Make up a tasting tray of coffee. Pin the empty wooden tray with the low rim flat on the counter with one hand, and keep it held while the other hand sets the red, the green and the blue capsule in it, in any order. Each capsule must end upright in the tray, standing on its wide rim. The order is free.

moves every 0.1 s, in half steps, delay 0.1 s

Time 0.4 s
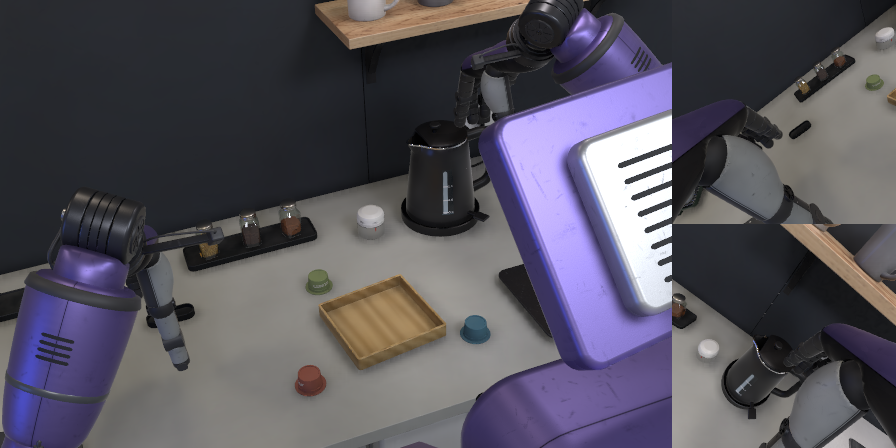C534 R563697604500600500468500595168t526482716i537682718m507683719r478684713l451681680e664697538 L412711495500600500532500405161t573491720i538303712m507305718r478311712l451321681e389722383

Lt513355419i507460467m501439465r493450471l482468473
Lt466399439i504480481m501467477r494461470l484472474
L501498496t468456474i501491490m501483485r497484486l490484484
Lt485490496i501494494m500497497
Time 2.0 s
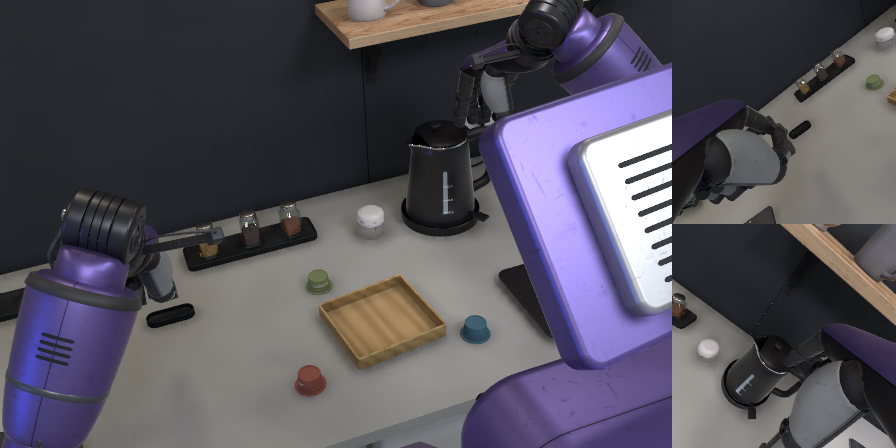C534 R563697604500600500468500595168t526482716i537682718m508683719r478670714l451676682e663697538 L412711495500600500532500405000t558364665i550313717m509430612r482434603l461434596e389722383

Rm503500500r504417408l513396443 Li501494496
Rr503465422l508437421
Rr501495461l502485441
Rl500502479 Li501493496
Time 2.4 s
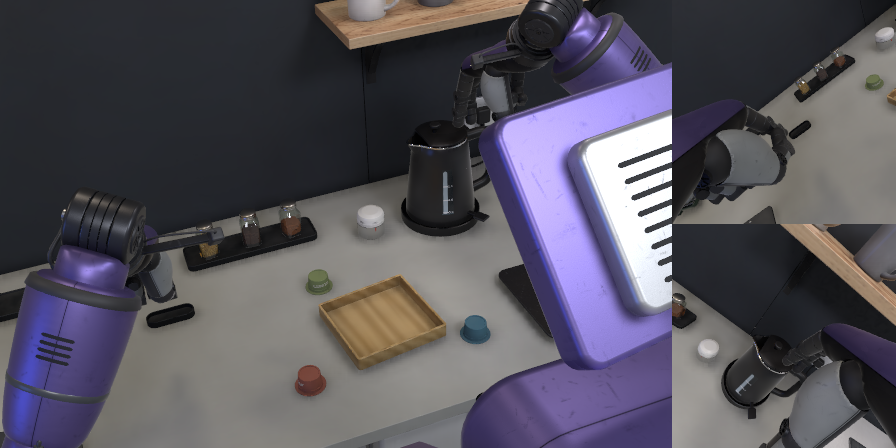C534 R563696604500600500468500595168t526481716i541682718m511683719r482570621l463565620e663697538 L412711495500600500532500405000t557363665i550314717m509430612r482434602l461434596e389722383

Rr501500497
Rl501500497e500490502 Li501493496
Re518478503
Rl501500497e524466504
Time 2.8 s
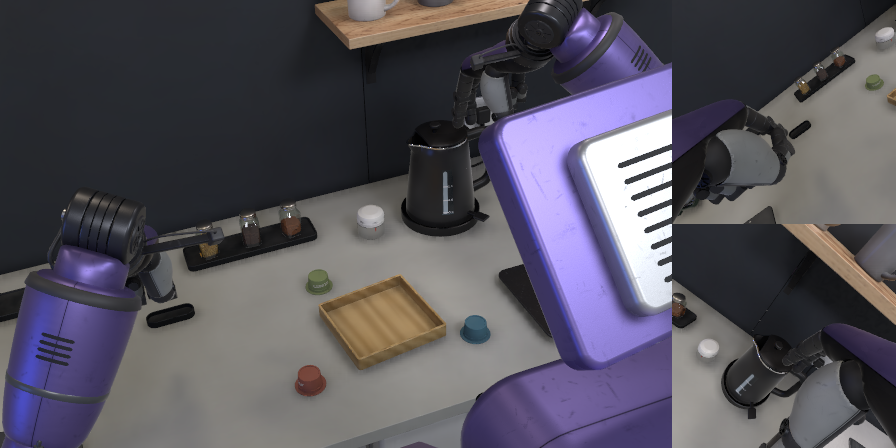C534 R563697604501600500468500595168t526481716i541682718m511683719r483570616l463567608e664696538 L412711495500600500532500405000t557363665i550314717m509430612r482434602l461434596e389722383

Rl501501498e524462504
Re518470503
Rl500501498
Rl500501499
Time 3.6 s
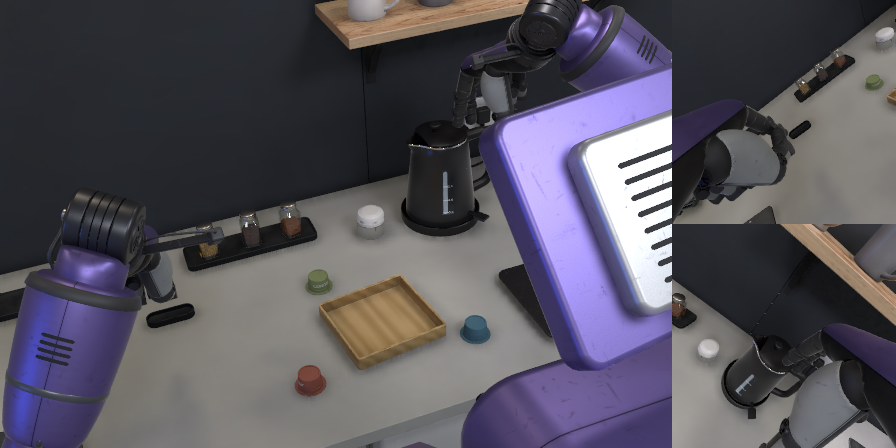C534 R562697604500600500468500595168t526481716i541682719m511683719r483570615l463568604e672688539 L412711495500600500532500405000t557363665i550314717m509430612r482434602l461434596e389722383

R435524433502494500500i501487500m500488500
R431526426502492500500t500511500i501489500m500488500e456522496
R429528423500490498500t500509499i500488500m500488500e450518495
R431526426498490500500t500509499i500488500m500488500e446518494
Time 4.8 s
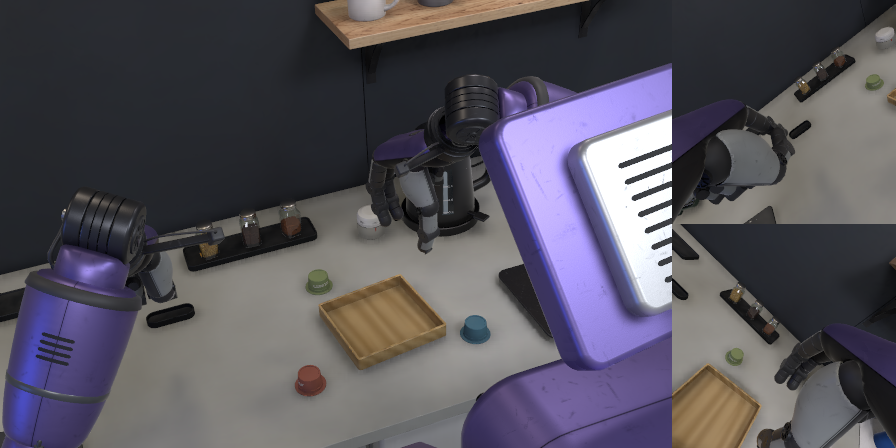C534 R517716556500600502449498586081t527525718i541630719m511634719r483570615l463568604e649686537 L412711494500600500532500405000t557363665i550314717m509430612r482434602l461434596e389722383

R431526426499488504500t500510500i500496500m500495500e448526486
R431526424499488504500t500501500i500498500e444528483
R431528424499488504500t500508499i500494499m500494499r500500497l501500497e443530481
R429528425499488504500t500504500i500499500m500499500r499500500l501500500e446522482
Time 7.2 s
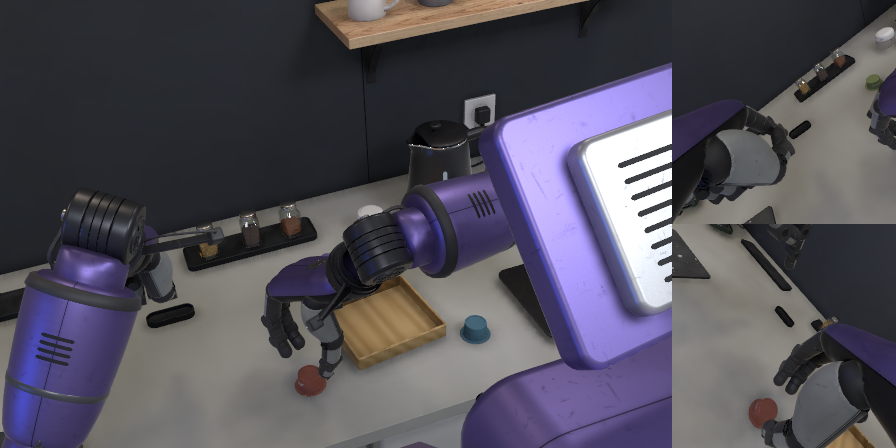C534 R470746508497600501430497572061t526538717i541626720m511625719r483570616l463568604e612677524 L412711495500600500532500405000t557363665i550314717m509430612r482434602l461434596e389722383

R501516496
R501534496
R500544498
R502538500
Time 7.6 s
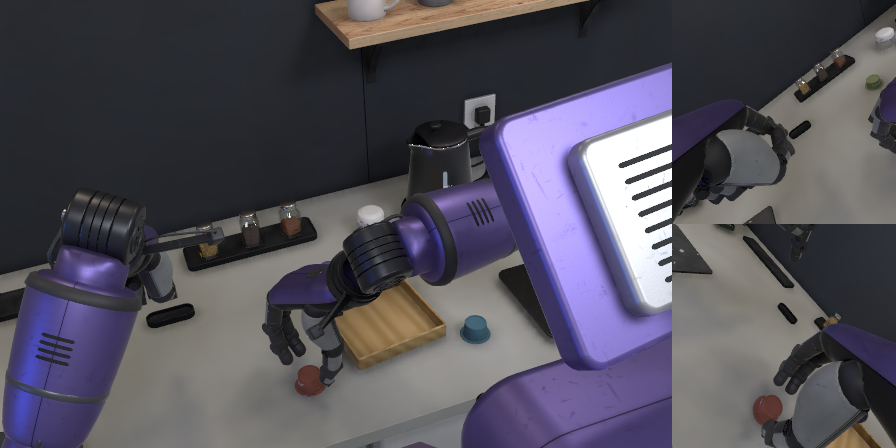C534 R470751508498600501430497571061t526538717i541626720m511625719r483570616l463568604e612679524 L412711495500600500532500405000t557363665i550314717m509430612r482434602l461434596e389722383

R502532498e507526503
R503524496
R501510496
R500502498
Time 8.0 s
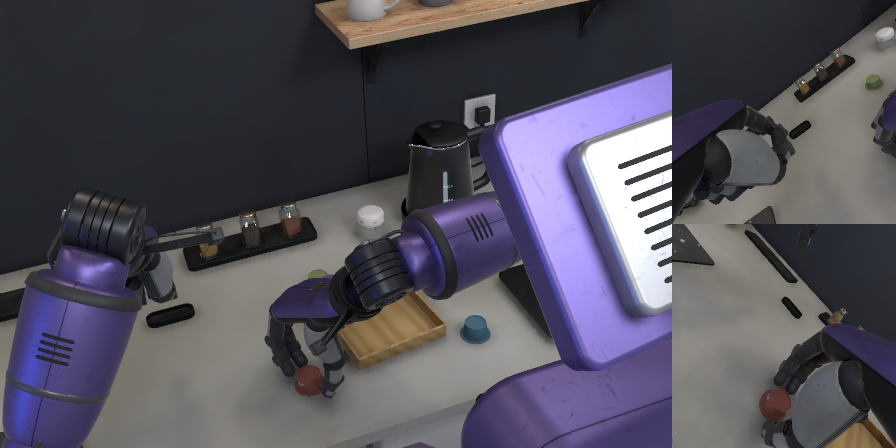C534 R471758508497600501430497572061t526538717i541626720m511625719r483570616l463568605e612683524 L412711495500600500532500405000t557363665i550314717m509430612r482434602l461434596e389722383

hold
hold
hold
hold
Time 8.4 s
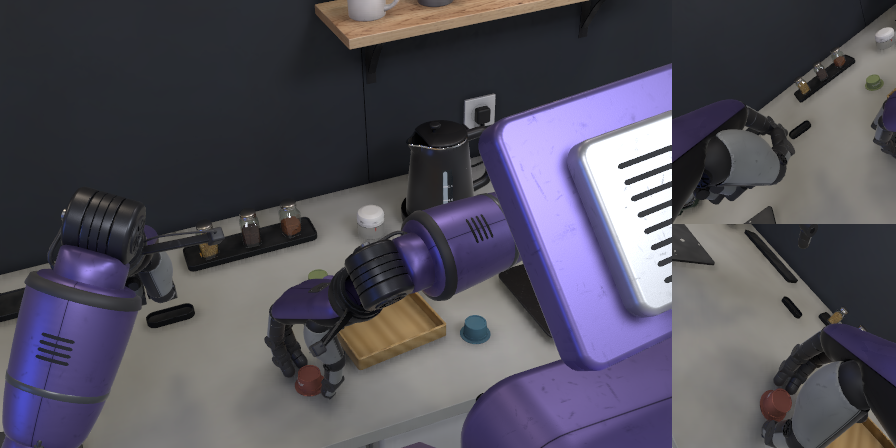C534 R470758508497600501430497572061t526538717i541626720m511625719r483570616l463568605e612683524 L412711495500600500532500405000t557363665i550314717m509430612r482434602l461434596e389722383

R501496496
hold
R501496496
hold
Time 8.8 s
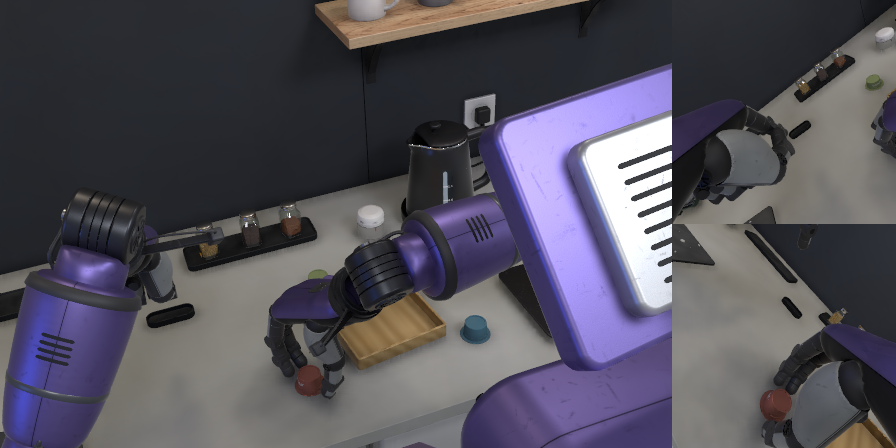C534 R470758508497600501430497572061t526538717i541626720m511625719r483570616l463568605e612683524 L412711495500600500532500405000t557363665i550314717m509430612r482434602l461434596e389722383

hold
hold
Rt500504501i500494500m500496501
hold
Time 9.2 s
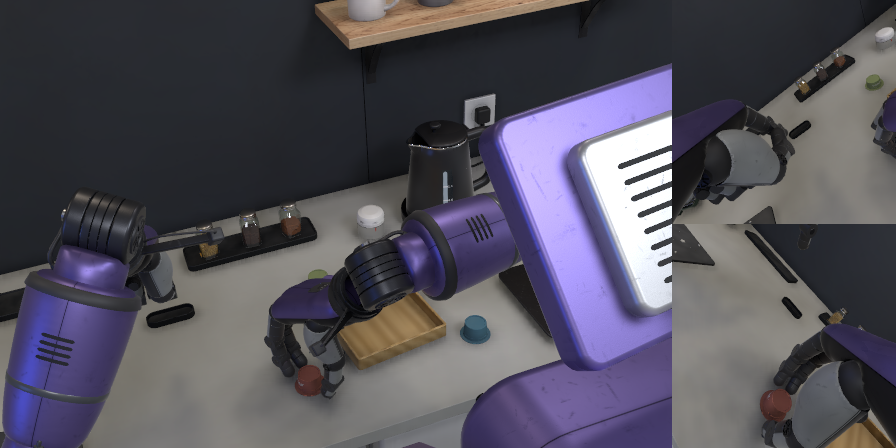C534 R470758508497600501430497572061t526538717i541626720m511625719r483570616l463568605e612683524 L412711495500600500532500405000t557363665i550314717m509430612r482434602l461434596e389722383

Rt500505500i500494500m500495500
Rt500506500i500494500m500494500
Ri500494500m500494500
Rt500505500i500494500m500495500
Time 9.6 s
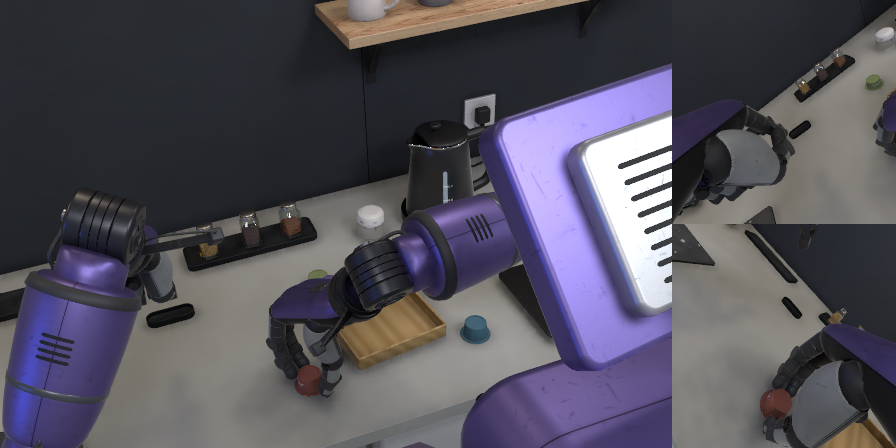C534 R470758508497600501430497572046t526545718i541617720m511618720r483570616l463568605e612683524 L412711495500600500532500405000t557363665i550314717m509430612r482434602l461434596e389722383

Rt500505500i500494500m500494500
Rt500505500i500494500m500495500
Rt500505500i500494500m500495500
Rt500503499i500498499m500499499
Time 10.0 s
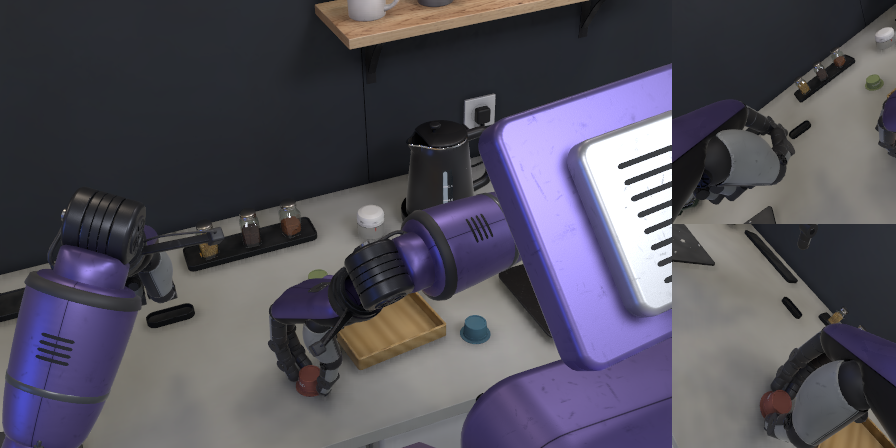C534 R470758508497600501430497572036t526549718i542611720m511612720r483570616l463568605e612683524 L412711495500600500532500405000t557363665i550314717m509430612r482434602l461434596e389722383

Rt501508497i499496498m500497498r500501497l501500497
Rt501514497i499494498m500495498r500500495l501501495
Rt501515497i499493498m500494498r500500495
Rr500500495l501501496
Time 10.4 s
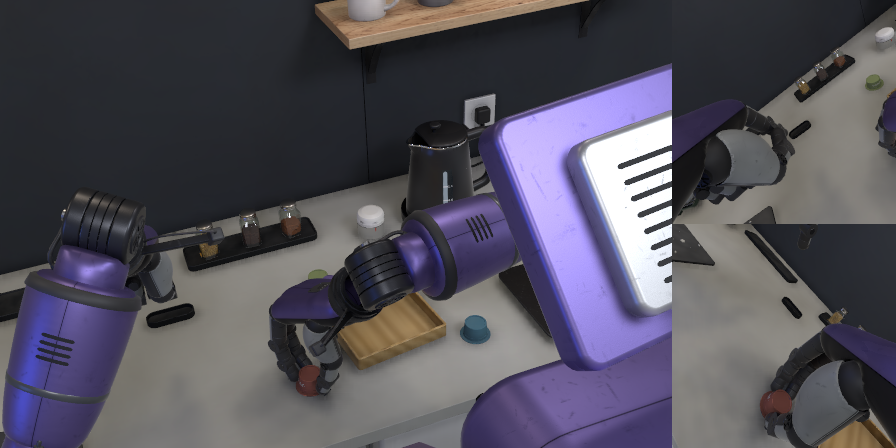C534 R470758508497600501430497572034t526551718i542610720m511611719r483570612l463569601e612683524 L412711495500600500532500405000t557363665i550314717m509430612r482434602l461434596e389722383

Ri498492498r500501495l501501496
Rr500501495l501501496
Rr499501495l500501496
R502480498i499492498r499501495l500501496
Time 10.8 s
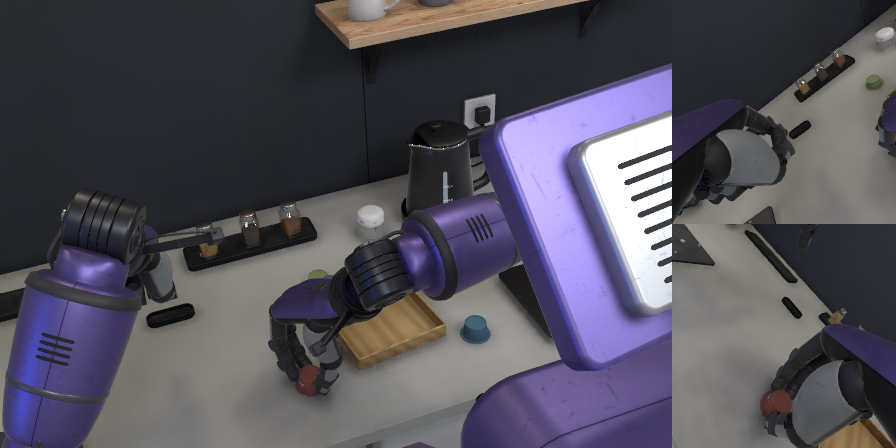C534 R470758508497600501430497572034t526551718i541610720m511611719r483571606l463570596e612683524 L412711495500600500532500405000t557363665i550314717m509430612r482434602l461434596e389722383

R503450496
R516430489r500501496l500501496e511472506 L517504497500502500500e501496504
R542430473e526468513 L545514500502508500500e492482488
R569450468r500502497l500501497e545482523 L571524501502514500500e486470479
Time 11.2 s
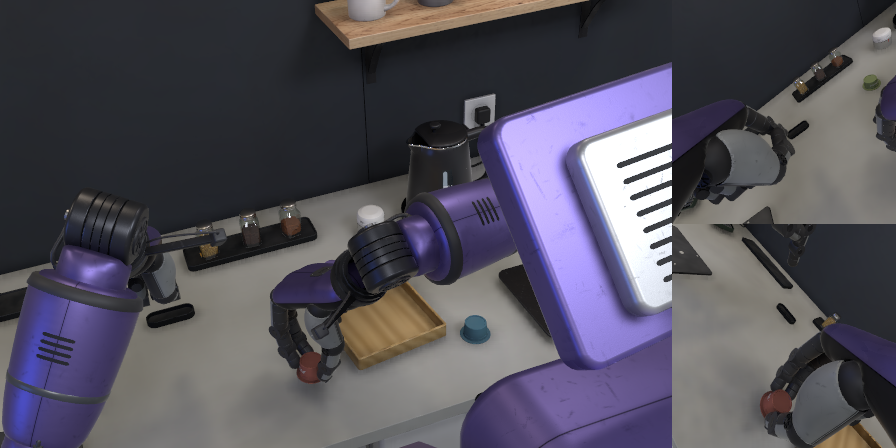C534 R473747507497600502430497572034t526551718i542610720m511611719r483572600l462572591e613678524 L415712495500600500531500405000t557363665i550314717m509430612r482434602l461434596e389721383

R591478473e562500528 L589530503502520500500e485468481
R598498490r499503499l500501499e577510533 L595534506504522499500e498492500
R599502515e585510533 L597536504505524497500
R600502533e598514533 L597536504505528495500
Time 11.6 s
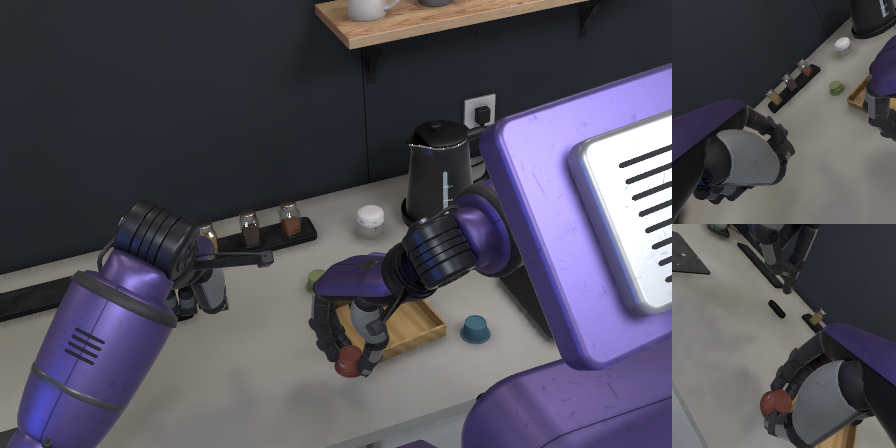C534 R492742503494600503431493572033t526551718i542610720m511611719r483574598l461573589e627675531 L433720496497600500516500401000t557363665i550314717m509430612r482434602l461434596e386714378

R598502543e602514530 L597536504503528494500
R593504546e597510523 L599536505503528496500
R589504547e598512519 L597540504503528496500
R580506542e587516513 L595542504503528496500
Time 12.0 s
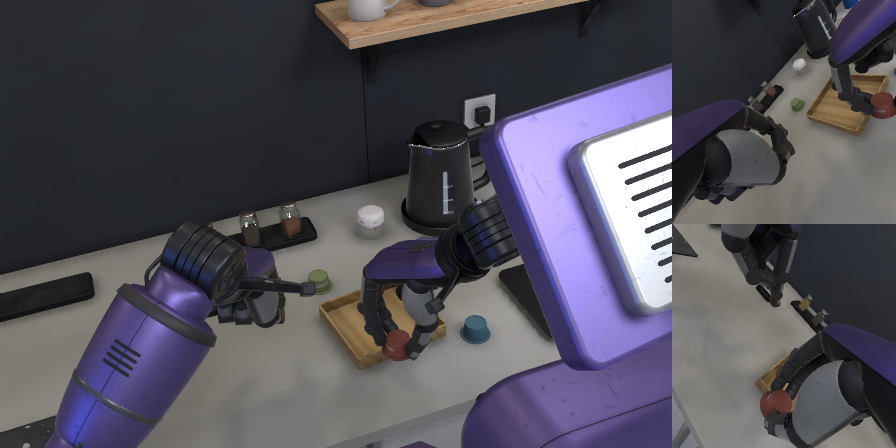C534 R513743513495600503430494571033t526551718i542610720m511611719r482575598l461573589e649676537 L455728498498600502495502400000t557363665i550314717m509430612r482434602l461434596e389722384

R563512530e566514506 L593546503503526496500
R541508520 L586550506503524496500
L577560502501522496500
R502502500 L559560501503516494500
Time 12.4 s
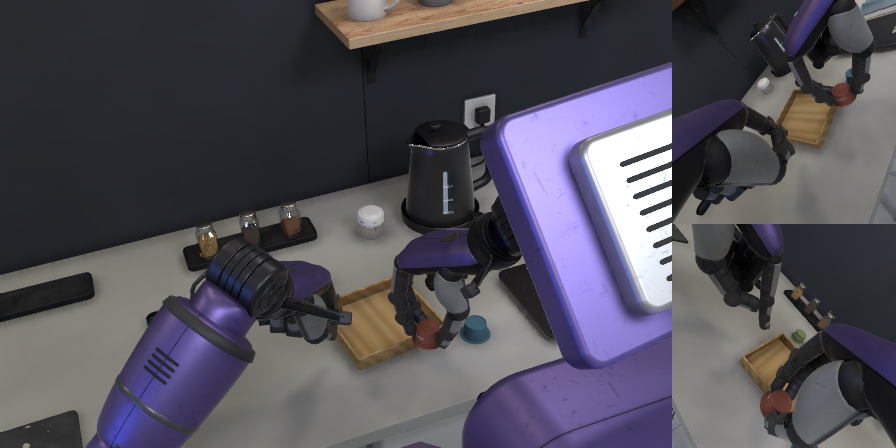C534 R525744519496600501430496571033t526551718i542610720m511611719r482575598l461573589e666678539 L474739500498600503476502403000t557363665i550314717m509430612r482434602l461434596e395730391

L537554499503510496500
L519538497
L509516498
L502500498503500496500
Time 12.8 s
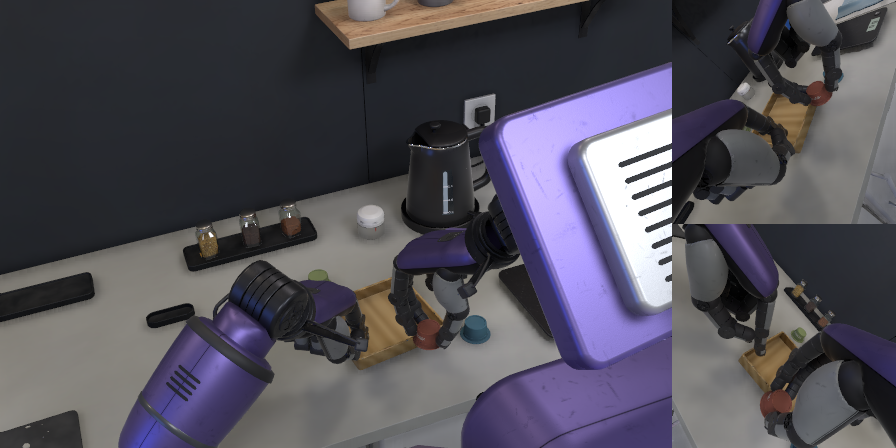C534 R525745519497600501430497572033t526551718i542610720m511611719r482575598l461573589e665677539 L482750500499600503469503405000t557363665i550314717m509430612r482434602l461434596e398737390

R501498496
hold
hold
hold
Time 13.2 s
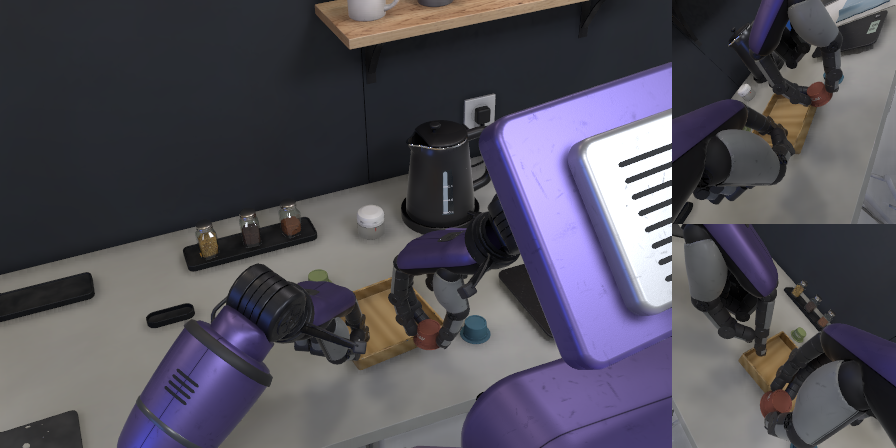C534 R525745519497600501430497572033t526551718i542610720m511611719r482575598l461573589e665677539 L482750500500600504469504405000t557363665i550314717m509430612r482434602l461434596e398737389

L501496496
hold
hold
hold
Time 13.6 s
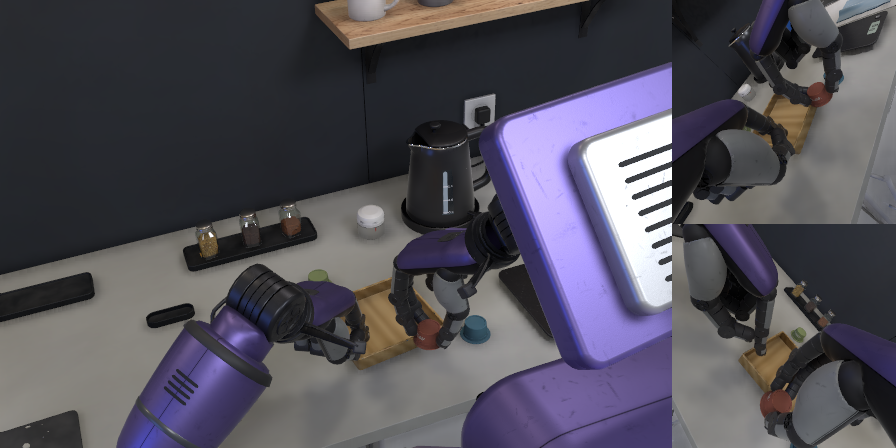C534 R525745519497600501430497572033t526551718i542610720m511611719r482575598l461573589e665677539 L482750500501600504469504405000t557363665i550314717m509430612r482434602l461434596e398737389

L501516496
L501532496
L501538496
L500534498
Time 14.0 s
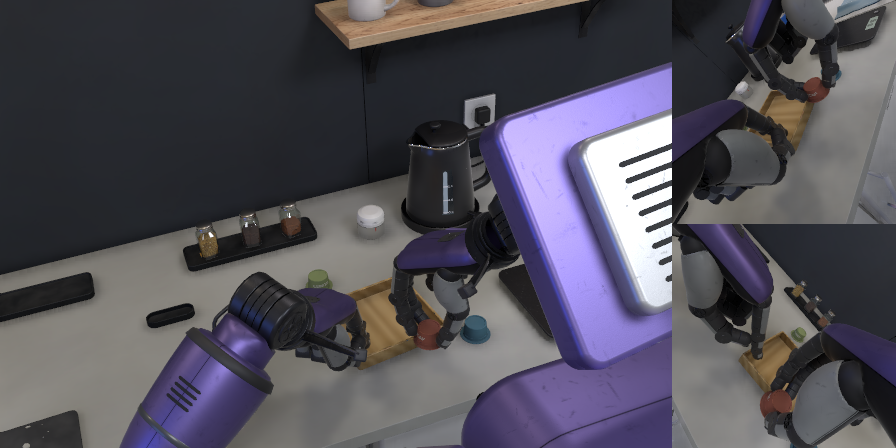C534 R525745519497600501430497572033t526551718i542610720m511611719r482575598l461573589e665677539 L482755500500600504469504405000t557363665i550314717m509430612r482434602l461434596e398739387

L500528498
L501524496
L501522496
R500498502 L501520496i501494496
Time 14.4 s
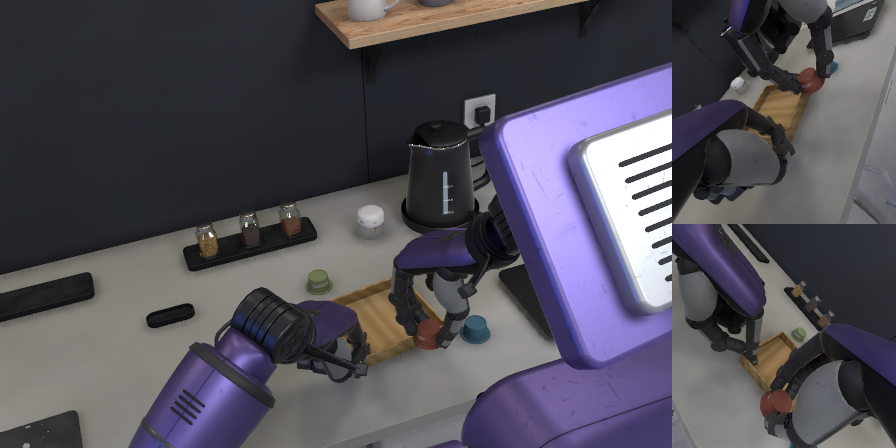C534 R525745519497600501430497572033t526551718i542610720m511611719r482575598l461573589e665677539 L482761500501600504469505405000t557363665i550314717m509430612r482434602l461434596e398741383

R494498521 L501524496i501493496
R485500544500498500500 L500526498i501493495
R482500564500496500500 L500524498i501493494
R480498574500496502500e510514500 Li501495494
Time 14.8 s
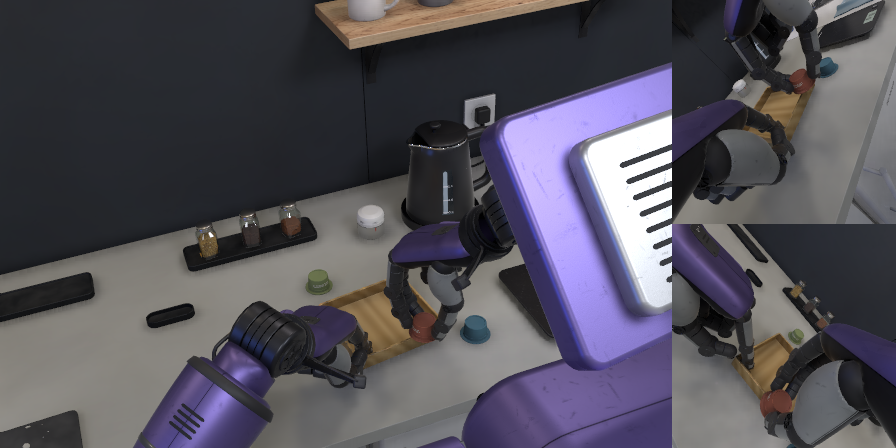C534 R523745526498600502429498570033t526551718i542610720m511611719r482575598l461573589e665677539 L482763500503600508469509405000t557363665i550307714m509430612r482434602l461434596e398742378

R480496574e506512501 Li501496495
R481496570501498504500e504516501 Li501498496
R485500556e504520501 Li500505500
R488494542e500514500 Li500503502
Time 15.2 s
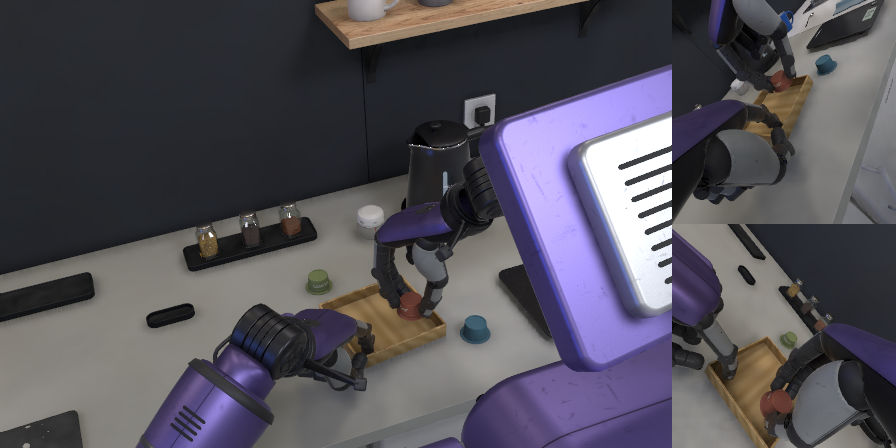C534 R518745542500600500427500568033t526551718i542610720m511611719r482575598l461573589e665678539 L482764500502600507469508405000t557363665i551302706m509430612r482434602l461434596e398743378

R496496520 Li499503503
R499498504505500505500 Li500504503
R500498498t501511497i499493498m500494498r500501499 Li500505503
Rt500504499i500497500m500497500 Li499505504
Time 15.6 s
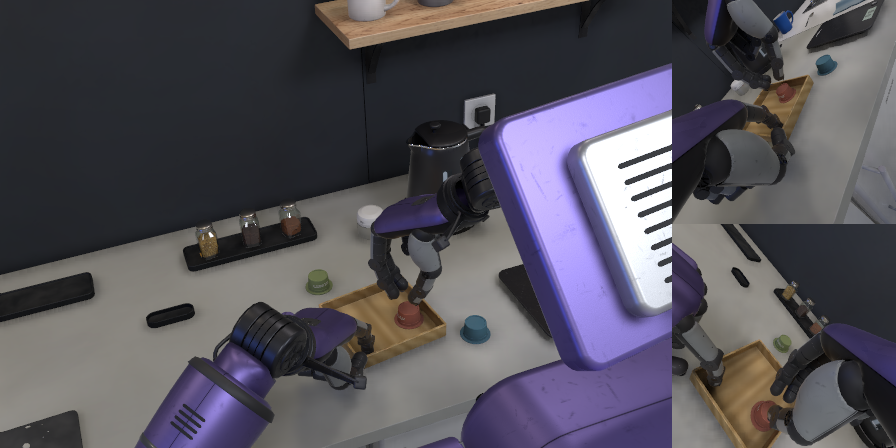C534 R517745546498600501427498568015t527563715i541603718m511606717r482575598l461573589e666678539 L482764500502600507469507405000t557363665i551302708m509430612r482434602l461434596e398743378

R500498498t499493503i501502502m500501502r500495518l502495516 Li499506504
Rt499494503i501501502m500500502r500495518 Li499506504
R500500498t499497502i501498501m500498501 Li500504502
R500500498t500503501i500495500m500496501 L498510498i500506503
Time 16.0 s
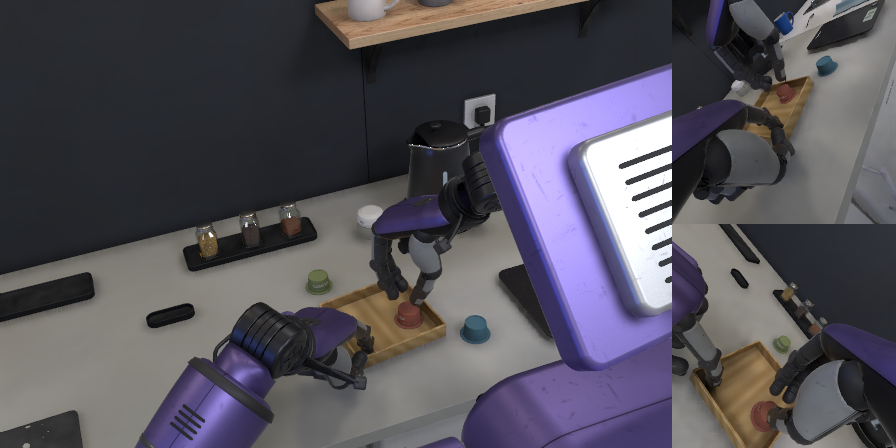C534 R517745546497600502427497568018t526559717i542603720m511605719r483570615l463568603e666678539 L482763500502600508469508405000t557363665i551304710m509430612r482434602l461434596e398743378

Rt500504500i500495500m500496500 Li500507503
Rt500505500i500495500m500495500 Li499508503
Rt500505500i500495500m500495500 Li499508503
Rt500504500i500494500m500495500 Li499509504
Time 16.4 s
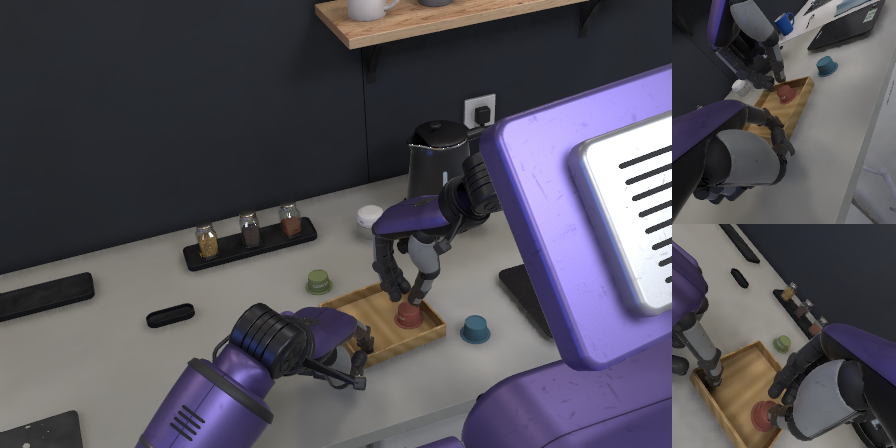C534 R517745546497600502427497568007t527564718i542597720m511599719r483571616l463568604e666678539 L482763501503600508469508405000t557363665i551305711m509430612r482434602l461434596e398743377

Rt500504500m500495500
R502498500498504498500t500491500i500512500m500510500 Li499509504
R510498502497512495500t500482500i499519501m500518500 Li499510503
R510498502496512497500t500477500i499522500m500518499 Li499510503
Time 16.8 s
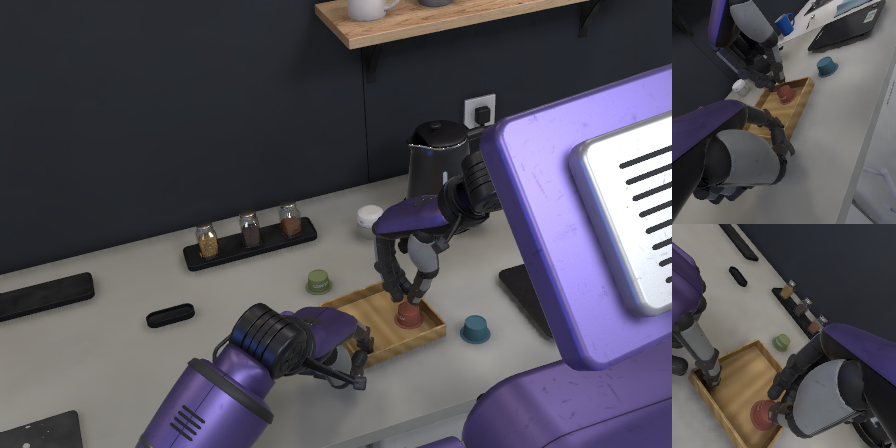C534 R518745547498600501429498570011t527563718i542599720m511601719r483571616l463568604e666678539 L482763501503600508469509405000t557363665i551306712m509430612r482434602l461434596e398743377

R504498499498506498500i500516499m500516500
Ri501510499 Li498511504
hold
hold
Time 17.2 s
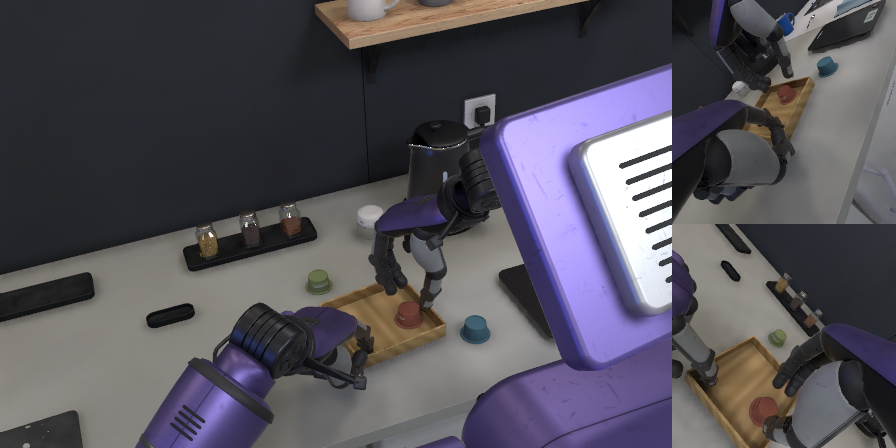C534 R519745547499600499432500573050t527544718i542620719m511621719r483571616l463568604e665678539 L482763501503600508469509405000t557363665i551306711m509430612r482434602l461434596e398743378

R500518500 Li498511504
R498536500 Li498512504
R498546498
R500540498 Li499512505
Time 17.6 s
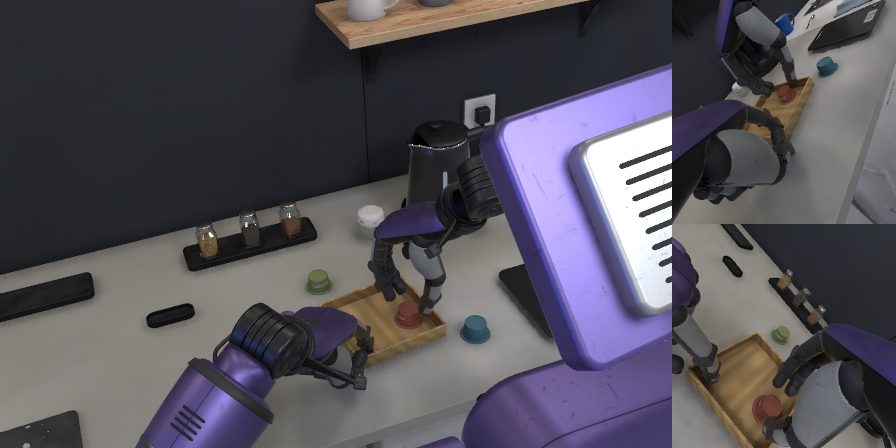C534 R518750547500600500432500573052t527543718i542621719m511621719r483571616l463568604e664680539 L482763501503600508469509405000t557363665i550306712m509430612r482434602l461434596e398743378

R500534498e496526499 Li499512505
R500524498e496516499
R501512496e496514499 Li498513504
R501502496e496514499 Li498512504
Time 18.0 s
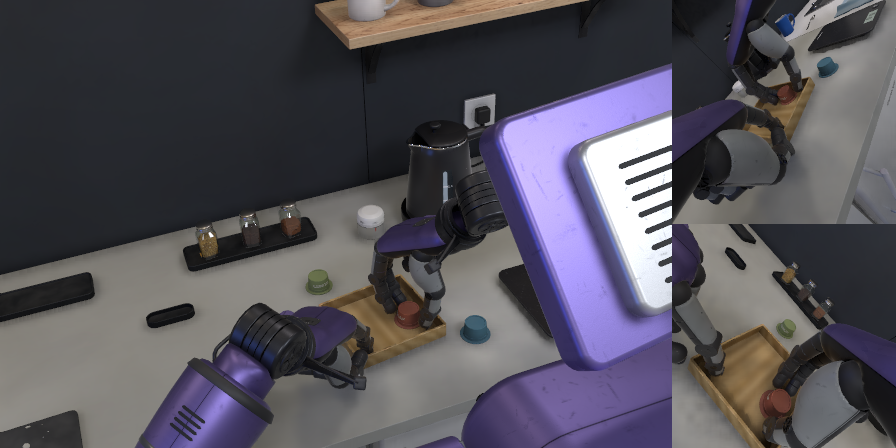C534 R518757547500600499432500573052t527543718i542621719m511621719r483571616l463568605e664684539 L482763501503600509469509405000t557363665i551307712m509430612r482434602l461434596e398743377

Li498513504
hold
Rt500505500i500496500m500496500
Rt500506500m500495500
R500498498t500506500i500495500m500495500
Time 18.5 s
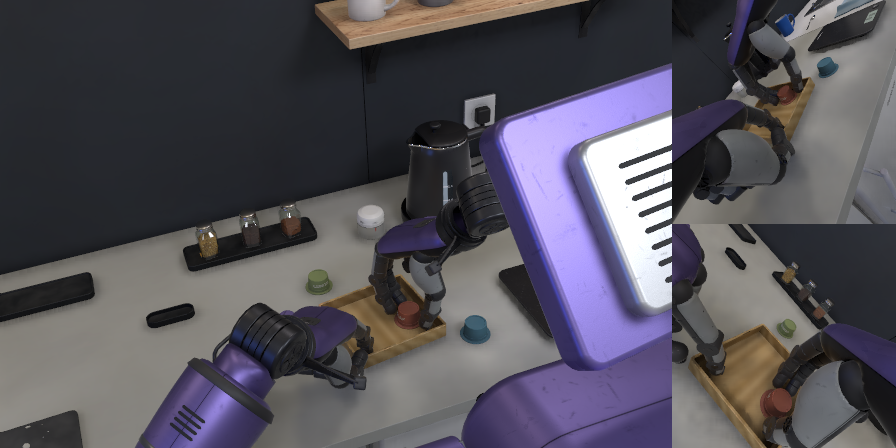C534 R518757547500600500432500573050t527544718i542620719m511620719r483571616l463568605e665684539 L482763501503600509469509405000t557363665i550308712m509430612r482434602l461434596e398743377

Rt500505500i500495500m500495500
Rt500504500i500495500m500495500
Rt499504500i500495500m500495500
Rt499499500i499501500m500499500
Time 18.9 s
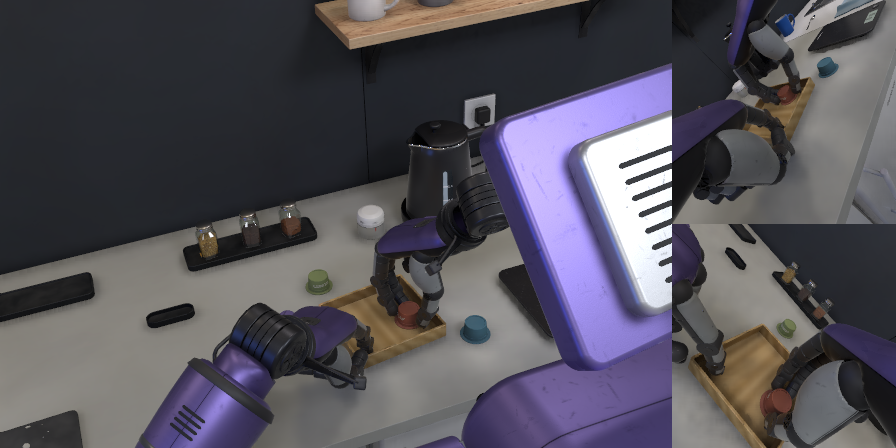C534 R518757547500600500432500573037t527550718i542614719m511613719r483571616l463568605e665684539 L482763501503600509469509405000t557363665i550308712m509430612r482434602l461434596e398743377

Rt500505498i499498499m500499499r500500499l501500499
Rt501511497i499496498m500497498r500500495l501501495
Rt501512497i499494499m500495498
Rr500500495l501501496
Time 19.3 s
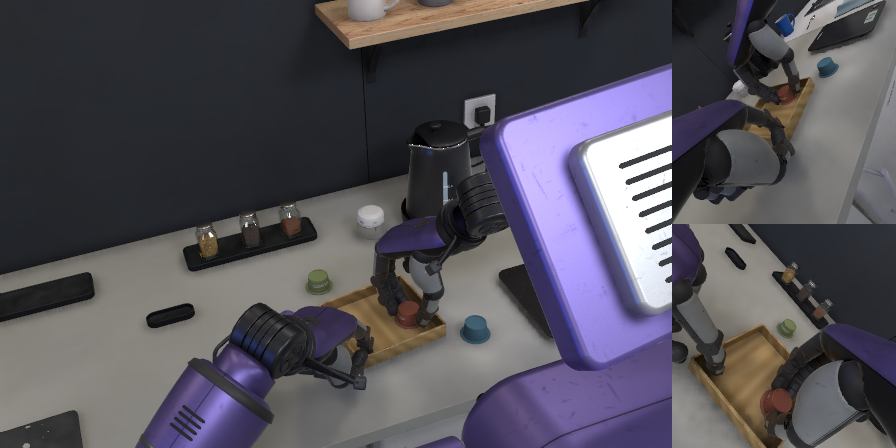C534 R518757547500600500432500573035t527552717i541613719m511612719r483571612l463569601e665684539 L482763501503600509469509405000t557363665i550308712m509430612r482434602l461434596e398743377

R500494498i499494499r500501495l501501496
R500470498r500501495l501501496
R498446498500498500500t501511497r500501495l501501496
R493438495500492500500t501512497i499493498m500495498r500501495l500501496 Li499512503
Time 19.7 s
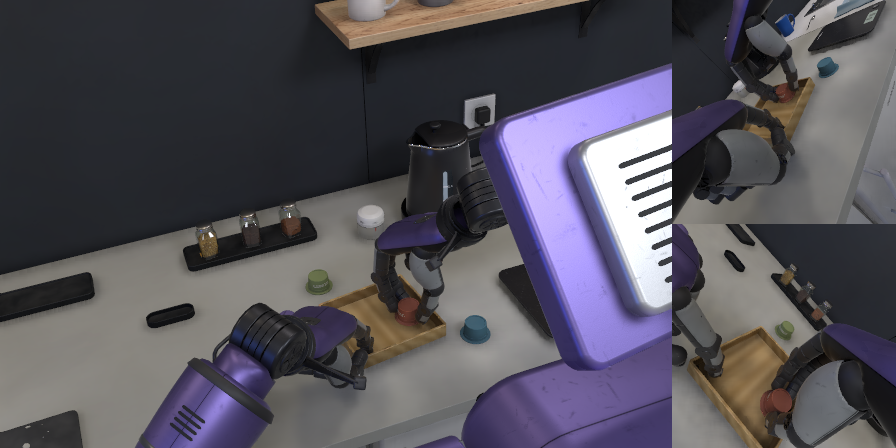C534 R518753547499600500432500573034t527552717i541613720m511612719r483571606l463570596e665683539 L482763501503600509469509405000t557363665i550308713m509430612r482434602l461434596e398743377

R491452492500488500500r500501495l500501496
R493474495500490500500r499501495l500501496
Rr499502496l500501497
Li498512504
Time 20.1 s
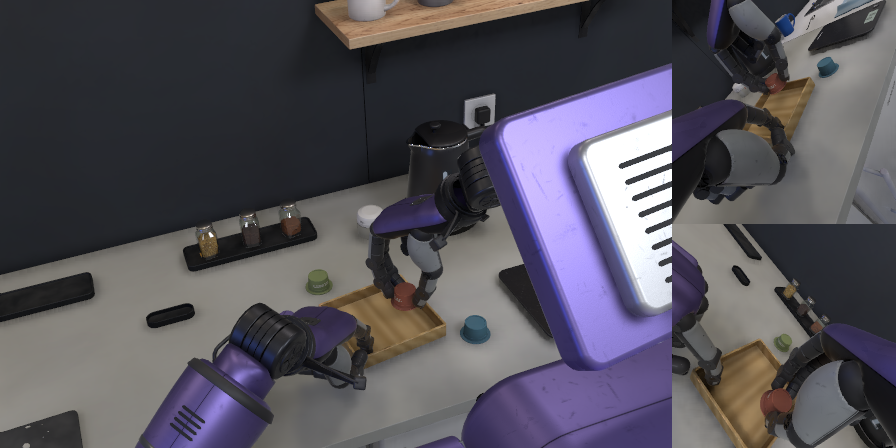C534 R517745546499600500427500568034t527552717i541613719m511612719r483572600l462572591e665678539 L482763501503600508469509405000t557363665i551308712m509430612r482434602l461434596e398743377

Rr500503498l500501499
R500502498
R500514498e496512499
R500530500
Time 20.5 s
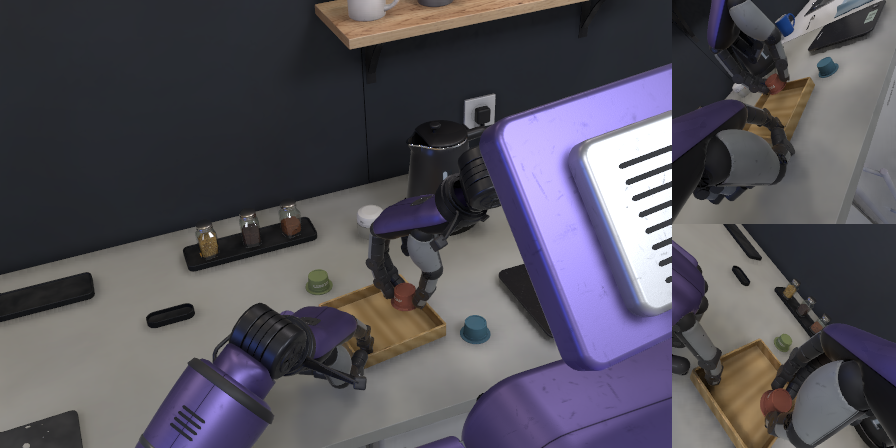C534 R517745546499600500427499568034t527552717i541613719m511612719r483575598l461573589e665679539 L482763501503600508469509405000t557363665i550308712m509430612r482434602l461434596e398743377

R500536500 Li498512505
R500538498
R500530498
R501524496 Li499511504
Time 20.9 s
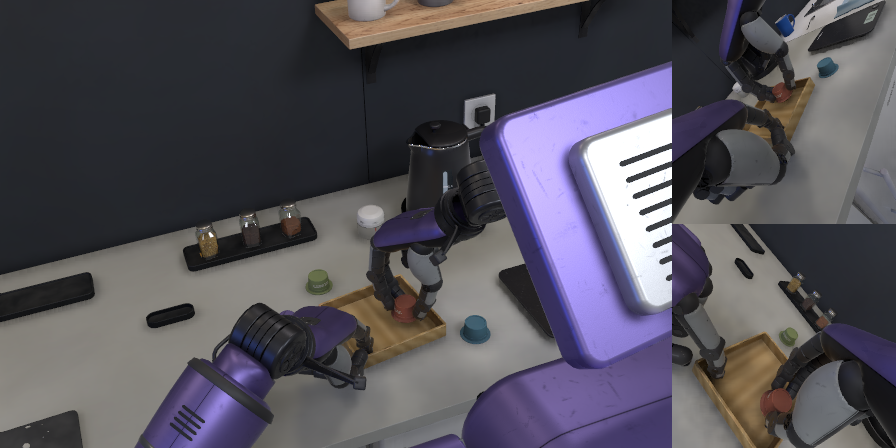C534 R517753547499600499427500568034t527552717i541613719m511612719r483575598l461573589e665682539 L482763501503600509469509405000t557363665i550309713m509430612r482434602l461434596e398743377

R500520498
R500516498 Li499510503
R500506498
hold
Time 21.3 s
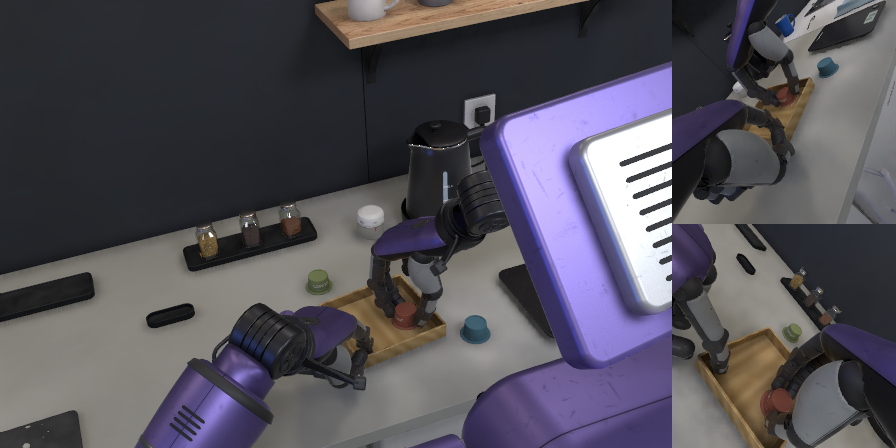C534 R517757547499600500427499568034t527552717i541613719m511612719r483575598l461573589e665685539 L482763501503600509469509405000t557363665i550309713m509430612r482434602l461434596e398743377

hold
Rt500509498i500495499m500496499 Li499510503
Rt500503500i500498500m500499500 Li499509503
Rt500499500i500501500m500501500
Rt500498500i499502500m500502500
Rt500497500i499503500m500503500
Rt500497500i500503500m500503500 Li499509503
